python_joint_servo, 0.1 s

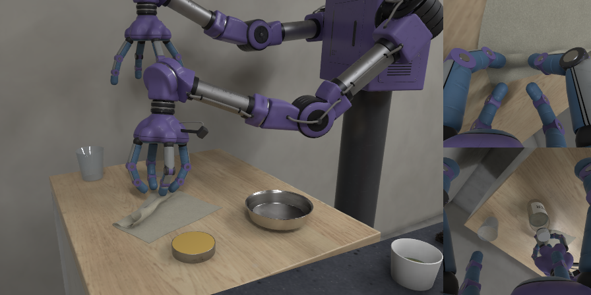R joints 77 -22 38 108 156 21, 737 0 275, 0 0 -100, -36 93 0, 195, tips 0 -110 179, 109 0 179, 0 109 179, -109 0 179. L joints 42 -2 68 34 -131 -28, 727 297 37, 11 21 -97, -31 94 16, 52, tips 0 36 179, 36 0 179, 0 -36 179, -35 0 179. Camera 721 1176 401, -17 -94 -29, -99 17 0
right.servo_j([1.336, -0.375, 0.671, 1.876, 2.724, 0.358])
right.gripper.move(0.195)
right.move_thumb(0.000, -0.110, 0.179)
right.move_index(0.109, 0.000, 0.179)
right.move_middle(0.000, 0.109, 0.179)
right.move_ring(-0.109, 0.000, 0.179)
left.servo_j([0.732, -0.028, 1.189, 0.589, -2.278, -0.492])
left.gripper.move(0.052)
left.move_thumb(0.000, 0.036, 0.179)
left.move_index(0.036, 0.000, 0.179)
left.move_middle(0.000, -0.036, 0.179)
left.move_ring(-0.035, 0.000, 0.179)

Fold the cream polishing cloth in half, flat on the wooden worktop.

right.servo_j([1.337, -0.375, 0.670, 1.879, 2.722, 0.360])
left.servo_j([0.734, -0.039, 1.144, 0.534, -2.234, -0.398])
left.move_middle(0.000, -0.035, 0.179)
left.move_ring(-0.036, 0.000, 0.180)
